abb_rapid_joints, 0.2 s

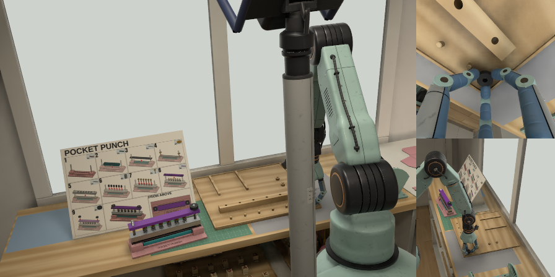R joints 23 32 124 3 21 65, 368 -157 23, 0 -1 -100, 0 -100 1, 24, tips 0 -20 147, 17 10 147, -17 10 147. Torso joints 322. Base. Camera -601 646 787, 84 -38 -38, -44 -90 -7
MoveAbsJ [22.5,31.5,124.2,3.0,20.6,64.6], vmax, fine, tool0;
g_MoveTo 23.5;
Set_thumb [0.0,-20.4,146.7];
Set_index [16.9,9.6,146.8];
Set_middle [-16.9,9.7,146.6];
Set_torso [322.1];
Set_base [0.0,0.0,0.0];

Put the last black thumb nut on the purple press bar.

g_MoveTo 7.6;
Set_thumb [0.0,-14.3,144.4];
Set_index [12.1,6.7,144.2];
Set_middle [-10.3,5.5,143.5];
Set_base [-0.1,0.1,0.0];
